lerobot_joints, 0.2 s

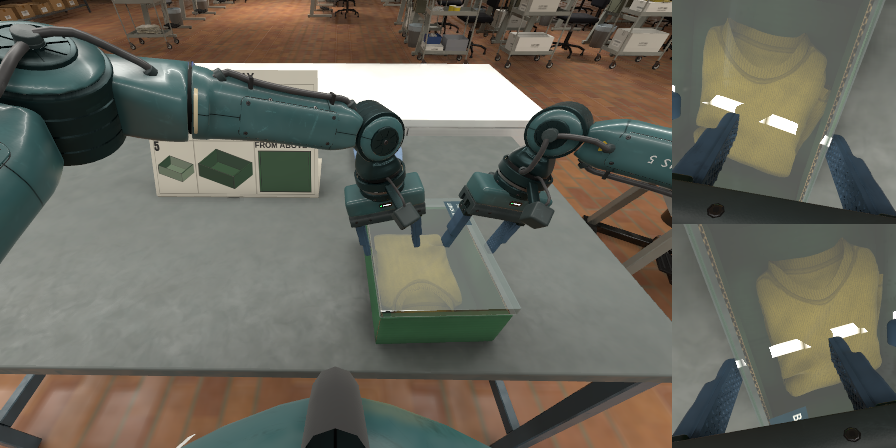R joints 90 56 -92 102 -81 79 -137, 462 -230 114, -1 23 -97, -2 97 23, 72. L joints 104 2 -111 79 113 -61 72, 461 -94 113, 0 -23 -97, -3 97 -23, 72. Torso joints 376. Base. Head 0 43. Camera 112 0 488, 73 0 -69, 0 -100 0
{"right_j1.pos": 89.5, "right_j2.pos": 56.4, "right_j3.pos": -92.0, "right_j4.pos": 101.6, "right_j5.pos": -81.1, "right_j6.pos": 78.6, "right_j7.pos": -137.0, "right_grip.pos": 66, "left_j1.pos": 103.7, "left_j2.pos": 2.2, "left_j3.pos": -111.0, "left_j4.pos": 79.5, "left_j5.pos": 112.5, "left_j6.pos": -60.5, "left_j7.pos": 71.7, "left_grip.pos": 66, "t1.pos": 375.9, "forward.pos": 0.0, "left.pos": 0.0, "turn_left.pos": 0.0, "pan.pos": -0.1, "tilt.pos": 43.4}

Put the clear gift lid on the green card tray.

{"right_j1.pos": 88.9, "right_j2.pos": 56.3, "right_j3.pos": -91.9, "right_j4.pos": 101.8, "right_j5.pos": -80.8, "right_j6.pos": 77.6, "right_j7.pos": -137.2, "right_grip.pos": 64, "left_j1.pos": 103.1, "left_j2.pos": 2.1, "left_j3.pos": -110.9, "left_j4.pos": 79.6, "left_j5.pos": 112.1, "left_j6.pos": -59.3, "left_j7.pos": 71.9, "left_grip.pos": 64, "t1.pos": 376.0, "forward.pos": 0.0, "left.pos": 0.1, "turn_left.pos": 0.0, "pan.pos": 0.0, "tilt.pos": 43.5}
